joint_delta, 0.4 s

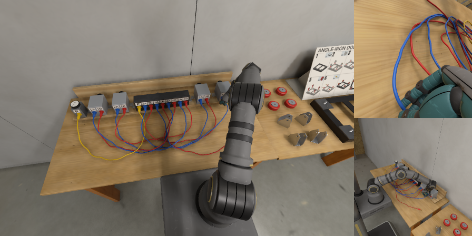R joints 21 59 -17 60 -143 -80 18, 521 -199 904, 29 -13 -95, -38 89 -24, 1, tips 12 30 104, 19 44 106, 4 43 105. Torso joints 591. Base. Head -9 55. Camera 11 147 1553, 57 -9 -82, -15 -99 0

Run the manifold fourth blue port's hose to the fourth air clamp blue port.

R503529501444503479520499t506537477i495480489m500483488 B500500500 E500500
